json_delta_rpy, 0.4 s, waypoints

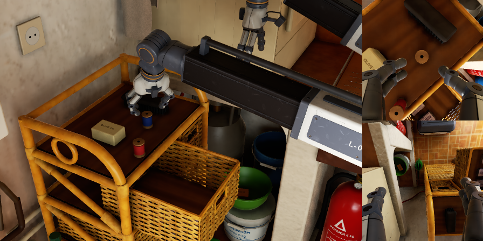R 585 -197 1172, 0 0 -100, 0 100 0, 126, tips 0 -75 146, 12 74 147, -12 74 147. L 785 43 1069, 30 -30 -91, -70 -71 0, 55, tips 0 37 145, 12 -35 147, -12 -35 147. Camera 200 889 1698, 41 -72 -55, -87 -49 -1

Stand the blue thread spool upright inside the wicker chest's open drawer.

{"right": {"position": {"x": 0.3, "y": -0.1, "z": -0.1}}, "left": {"position": {"x": 17.5, "y": -16.5, "z": -47.6}, "rotation": {"roll": 0.0, "pitch": 0.0, "yaw": -0.4}, "thumb": {"thumb_x": 0.0, "thumb_y": 0.3, "thumb_z": 0.0}, "index": {"index_x": 0.0, "index_y": -0.4, "index_z": -0.5}, "middle": {"middle_x": 0.0, "middle_y": -0.4, "middle_z": -0.5}}}
